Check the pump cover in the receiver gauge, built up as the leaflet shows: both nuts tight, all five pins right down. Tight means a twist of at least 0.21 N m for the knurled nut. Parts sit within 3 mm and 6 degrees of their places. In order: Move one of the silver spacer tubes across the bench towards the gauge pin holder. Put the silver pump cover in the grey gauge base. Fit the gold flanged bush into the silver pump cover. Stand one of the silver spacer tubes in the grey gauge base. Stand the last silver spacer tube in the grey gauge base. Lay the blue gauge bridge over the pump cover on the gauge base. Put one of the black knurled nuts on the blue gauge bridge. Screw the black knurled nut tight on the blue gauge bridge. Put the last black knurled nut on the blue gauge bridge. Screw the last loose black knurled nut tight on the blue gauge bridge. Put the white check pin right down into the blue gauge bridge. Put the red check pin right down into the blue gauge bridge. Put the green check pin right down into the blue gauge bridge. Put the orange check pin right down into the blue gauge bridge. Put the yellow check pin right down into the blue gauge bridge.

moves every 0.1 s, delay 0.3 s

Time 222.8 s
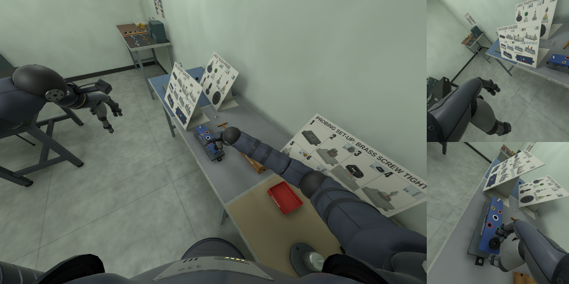C550 R508650368500600500472500596033t515524625i525573626m506570626r490540565l479539559e580606296 L410588348501600500518500402073t515497625i524409626m506409626r490460566l479461559e366556261 E500550

R468500478
R489499469t514508500
R524500485t507508499 L498500499
R541502504t501502500e531496493
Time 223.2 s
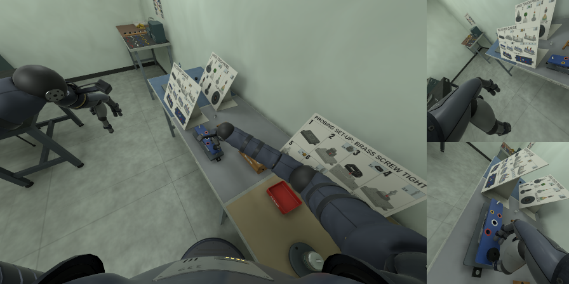C550 R499650370500600499472501596040t504514624i523569626m506569625r490540566l479539559e571605300 L409587348500600500518500402073t515497625i524409626m506409626r490460566l479461559e364556261 E500550

R533503521 L504499501
R508503526m499494498
R474499513m500499500
R456499494
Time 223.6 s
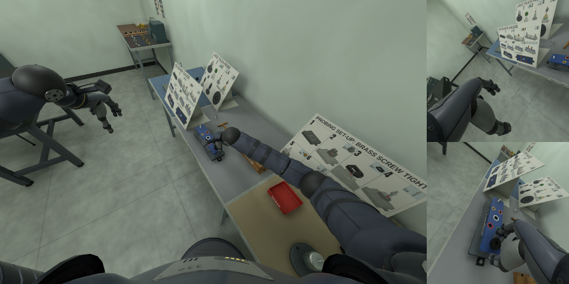C550 R508650367500600500472500596033t516525624i525574626m507571626r490540566l479539560e579607296 L409588348501600500518500402073t515497625i524409626m506409626r490460566l479461559e365556261 E500550

R467498478
R491498472t514510500
R527501488t505505499e528501490
R544501506t501501500e532494494
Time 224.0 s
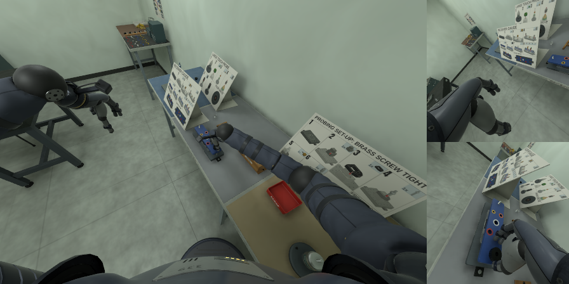C550 R498651370500600499472501596038t507516625i524569626m506569626r490540566l479539560e571605300 L409587348500600500518500402073t515497625i524409626m506409626r490460566l479461559e364556261 E500550

R534502522t499499500
R508502525m499495498
R474499512t499500500m500499499
R457500494
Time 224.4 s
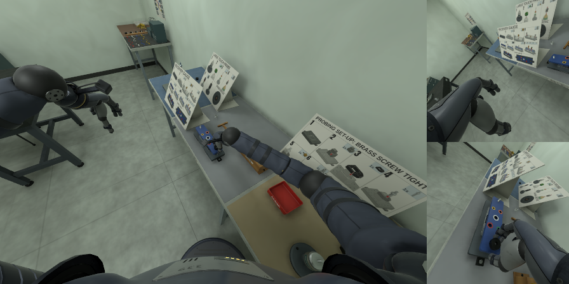C550 R508650368500600500472500596032t516525624i525573626m507571626r490540566l479539560e579606296 L409588349501600500518500402073t515497625i524409626m506409626r490460566l479461559e365556261 E500550

R468499477
R491498471t514509501
R526501486t505505500e528502490
R542501504t501501500
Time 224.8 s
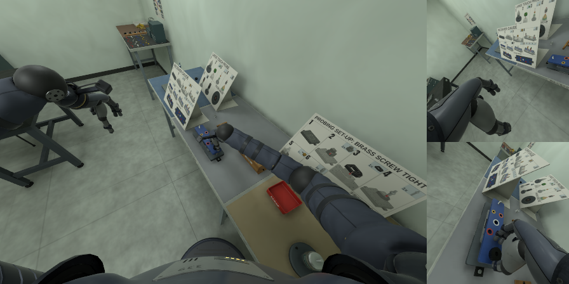C550 R498651370500600499472501596038t507516624i524569626m506569625r490540566l479539560e571605300 L409588348500600500518500402073t515497625i524409626m506409626r490460566l479461559e365556261 E500550

R534503521
R508503525m499493499
R475500512t499500500m499499500
R458499493 L498501500
